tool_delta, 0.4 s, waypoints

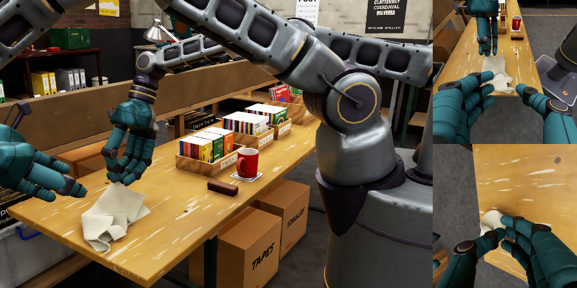R -290 464 1039, -26 90 -36, 49 44 75, 0, tips 0 -13 231, 37 1 232, 0 12 237, -37 1 232. L -350 378 783, 43 64 64, 83 0 -56, 56, tips 0 44 232, 37 -41 235, 0 -41 235, -37 -41 235. Camera 580, 0 33 94, 100 -1 0

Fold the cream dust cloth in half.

R494474466497498499501t500511495i500500500m500485494r500500500 L500500500500500500501t500500500i500500500m500500500r500500499
